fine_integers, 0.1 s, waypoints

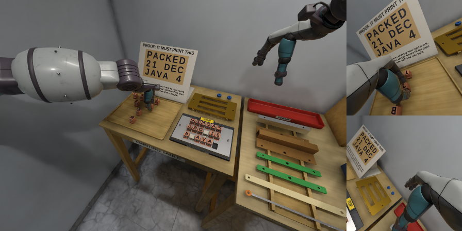R 685 -369 254, 0 0 -100, 100 0 0, 119, tips 21 -14 152, 30 130 154, 6 130 154. L 769 87 37, 0 0 -100, -98 17 0, 14, tips 22 -34 154, 23 -82 155, 9 -54 93. Base. Head -3 46. Camera 244 -4 488, 70 -3 -72, -5 -100 0
68507,-36895,25377,-22195,-22209,33,11900,2129,-1353,15192,2995,12962,15359,574,13025,15449,76924,8655,3732,-20172,24067,-46,1358,2152,-3403,15359,2315,-8190,15520,877,-5414,9260,0,0,0,-496,8000

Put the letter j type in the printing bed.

68464,-36881,25320,-22219,-22217,-6,11900,2126,-1344,15195,2996,12954,15362,572,13017,15452,76821,8696,3713,-20177,24062,-53,277,2161,-4174,15361,2429,-7364,15527,801,-5419,9213,19,11,4,-534,7985
